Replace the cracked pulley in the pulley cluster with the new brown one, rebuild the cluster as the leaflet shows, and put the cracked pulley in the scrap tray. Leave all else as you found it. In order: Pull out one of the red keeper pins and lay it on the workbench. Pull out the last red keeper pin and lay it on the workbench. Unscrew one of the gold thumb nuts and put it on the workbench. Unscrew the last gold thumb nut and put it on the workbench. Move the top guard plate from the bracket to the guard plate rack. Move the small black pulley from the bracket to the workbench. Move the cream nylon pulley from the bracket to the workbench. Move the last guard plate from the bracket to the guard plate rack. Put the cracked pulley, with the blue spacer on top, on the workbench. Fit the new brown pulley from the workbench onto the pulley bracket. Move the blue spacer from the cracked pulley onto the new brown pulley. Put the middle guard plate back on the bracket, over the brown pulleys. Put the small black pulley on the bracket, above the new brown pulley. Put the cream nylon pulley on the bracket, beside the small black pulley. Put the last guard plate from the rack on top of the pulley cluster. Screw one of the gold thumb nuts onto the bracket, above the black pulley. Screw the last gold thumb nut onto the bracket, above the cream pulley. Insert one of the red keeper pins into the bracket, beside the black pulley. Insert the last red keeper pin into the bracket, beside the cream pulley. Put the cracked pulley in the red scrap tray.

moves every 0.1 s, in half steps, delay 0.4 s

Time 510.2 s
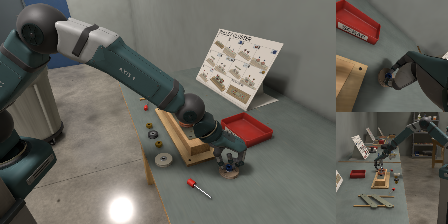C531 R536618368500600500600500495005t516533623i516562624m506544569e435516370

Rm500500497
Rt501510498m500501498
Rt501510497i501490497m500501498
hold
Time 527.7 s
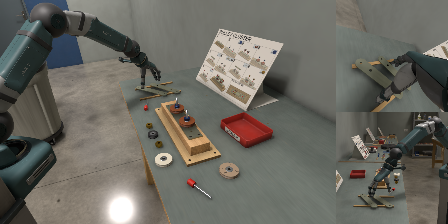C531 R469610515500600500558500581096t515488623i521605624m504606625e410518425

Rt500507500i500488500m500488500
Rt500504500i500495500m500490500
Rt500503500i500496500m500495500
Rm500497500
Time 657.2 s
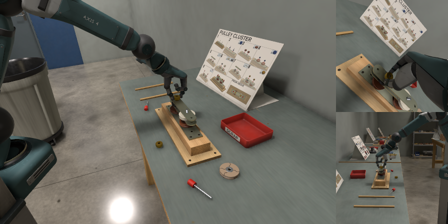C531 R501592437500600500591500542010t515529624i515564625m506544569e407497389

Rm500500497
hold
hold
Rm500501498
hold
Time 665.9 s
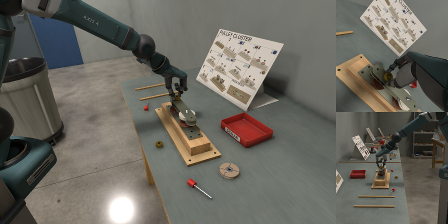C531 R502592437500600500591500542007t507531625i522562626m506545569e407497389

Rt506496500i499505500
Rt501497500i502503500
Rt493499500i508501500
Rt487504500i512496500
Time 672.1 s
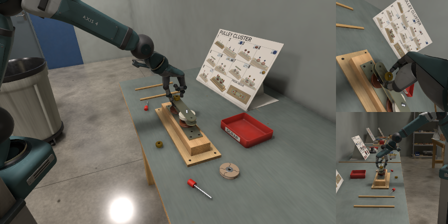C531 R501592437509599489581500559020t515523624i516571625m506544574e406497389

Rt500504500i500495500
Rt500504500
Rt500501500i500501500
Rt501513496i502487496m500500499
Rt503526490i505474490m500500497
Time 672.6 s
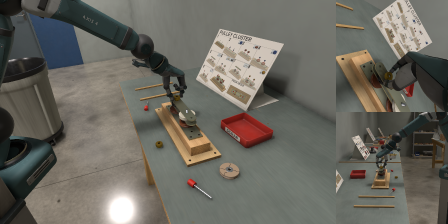C531 R501592437508599489581500559013t515527624i515568625m506544574e406497389

Rt504536483i506465483
Rm500500497
R501500502501502502500i504465483m500500497
R500500500507510505500t504534484m500500497
R502498499513520507500m500500497
R503498498517526509500
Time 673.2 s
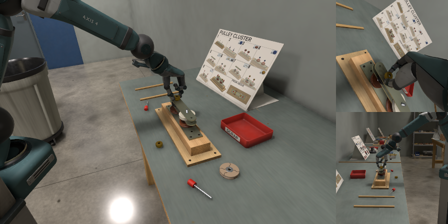C531 R501592437508599489581500559008t516531624i518564625m506544572e406497389

R503500496517528511500t507535483i506466483m500500497
R503500496517528509500
R502500495518528508500
R502500495519528505500t511535484m500501497
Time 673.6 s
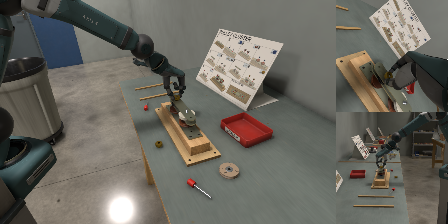C531 R501592437505600493585499553008t514531624i516564625m507544568e406497389

R503500494516526505500
R503500494511516503500t514535484
R502500495
hold
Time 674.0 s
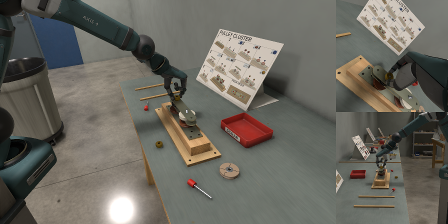C531 R501592437498600505594500535008t510531623i516564625m507544565e406497389

Rt516535483i505467484
R502500495501502502500
R502500495505510502500t517536483
R502500492511516503500
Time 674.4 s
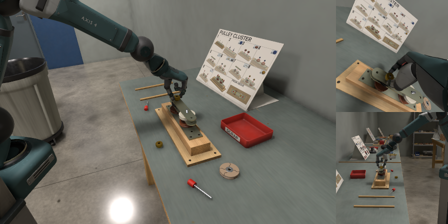C531 R501592437497599514597500524008t508531623i517563625m507545563e406497388

hold
R501500493503506501500t518536483
hold
Rt519536483
R502500495503504501500
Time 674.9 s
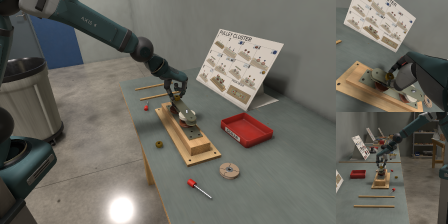C531 R501592437497598517598500519008t508532623i517564625m507545563e406497388

R502500495507510501500
R501500493510514501500t519536482i505467484
R501500493508512502500
R502500495
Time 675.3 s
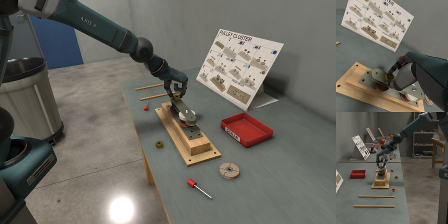C531 R501592437497598519599500517008t509531623i517564625m507545563e406497388

Rt510534483
Rt492511495i506468483
Rt491500503
R487498489503504501500
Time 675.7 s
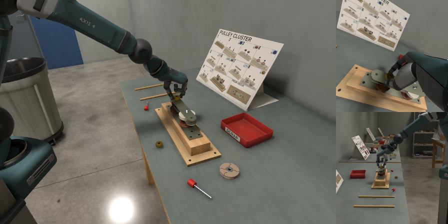C531 R501592438497597524599500511007t519532624i516564625m507545563e405496388

R489500488507510501500t493501501
R496496497497498499500t493502500i506470484
hold
hold
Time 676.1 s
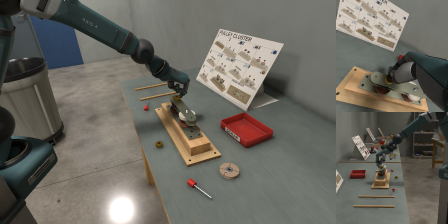C531 R503592438497597525600500510000t526562610i517557623m507545563e406497388

R491496496500500500500
Rt493503498i506472484
Ri506471484
Rt493504498
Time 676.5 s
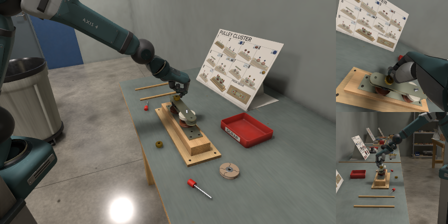C531 R504592438498597525600500510000t527562612i517554623m507545563e406497388

hold
Rt493505498i506470483
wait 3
Rt493506497
hold
hold
Ri507469482
hold
hold
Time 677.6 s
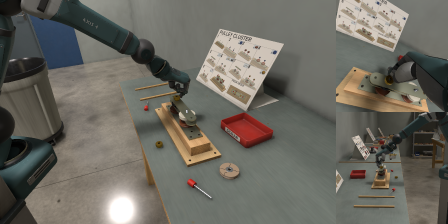C531 R503592438498597525600500510000t527562613i516554624m507545563e406497388

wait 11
R495496496503504501500t493504498i506471484
R498492497505508502500t492498502i505478489
R499486498500502500500t491492505i503485494m500500499
R497478499495492498500t490488507i502490497
R497472502487484498500t490487507i501493498
R497472502483478498500t489487507i500496499m500500501
R496478500480474497500t488485508i499501502m500499512
R489484497479474496500i500500502
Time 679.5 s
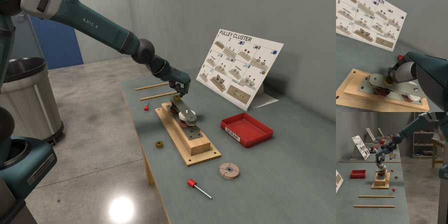C531 R504592438498596527600500507000t527560614i517554624m507545562e406497388

R486490496481474495500t489487507i500498501
R488496500483474494500t490489504
R492500502483472494500t495501499i502490497
R496500505483472494500t498505498i502490497m500500497
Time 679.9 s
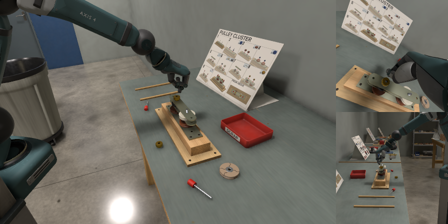C531 R503586438497599516598500521000t526555617i517553625m507544565e405496387

R496500505482472492500
R496500505483474491500t499505499i501493498m500500497
R497500502486478492500m500500497
R498500501490484494500m500500497
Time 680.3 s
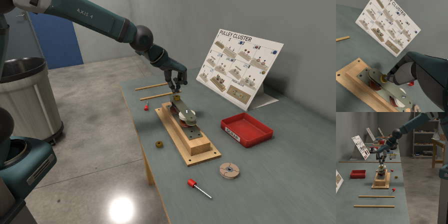C531 R501585437500600502592499540000t517541624i516553626m507544574e403496387

Rt499505498i501495498
hold
R500500500500500500500t499504499i500496499
Rt499504500i500499500m500500502
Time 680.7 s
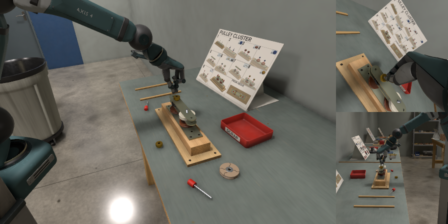C531 R500585437507599491583500556000t517541625i517551626m507544570e403496388

Rm500500504
Rt499503499i500502500
Rt498490502i500509502m499500513
Rt498474502i499528503m498508533
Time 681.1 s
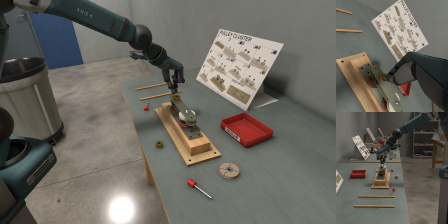C531 R500585437508599489581500559000t516539625i517550625m507544568e403496388

Rt499458500i502546500m498536549
Rt501462498i504545497m498558541
Rt501471495m499549520
Rt500484496i503514496m500526504
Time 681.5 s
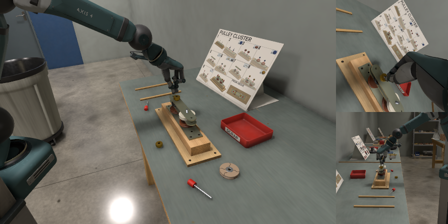C531 R500585437508599489581500559000t516539626i517553626m506543574e403496388

Rm500513499
hold
hold
hold
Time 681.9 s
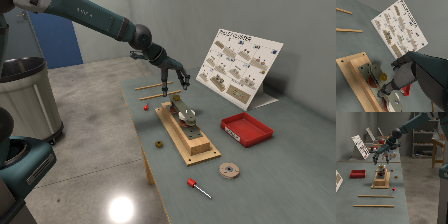C531 R500585437508599489581500559086t516495625i520600626m504593626e403496388

Rt500506501i501500500m500495500
Rt500517502i500491500m500487501
Rt500516501m500487500
Rt500513500i500492499m500488500
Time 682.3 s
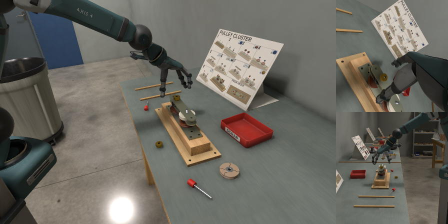C531 R500585437508599489581500559096t515488623i521601626m504606625e403496388

Rt500511500i500493499m500488500
Rt500514500i500490500m500488500
Rt500512500i500489500m500488500
Rt500504500i500489500m500493500
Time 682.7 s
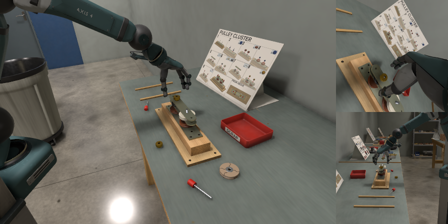C531 R500585437508599489581500559074t515503625i521592626m504593625e403496388

Rt500502500i500496500m500495500
Rt500502500i500495500m500496500
Rt500506499i500496499
Rt500501500i500497500
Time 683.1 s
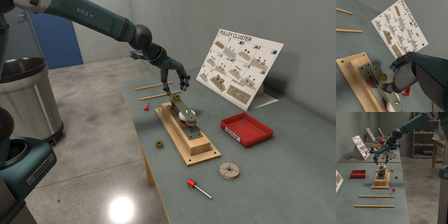C531 R500585437508599489581500559048t515517625i521581626m504579625e403496388

hold
R499502503
R499506503
R499510503
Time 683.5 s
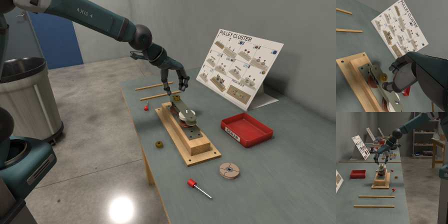C531 R500585437508599489581500559039t515520624i521574625m504574625e403496388

R500510504
R502510503
R504510503
R503512501
R503514501500498500500
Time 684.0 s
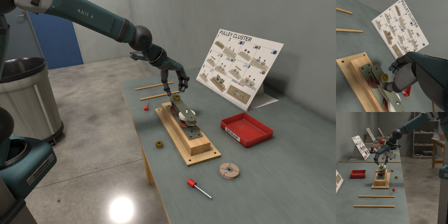C531 R500586437508599489581500559040t515519625i521574626m504574625e403496388

R500514500
R500514500
R500512500500500500500
R500512500
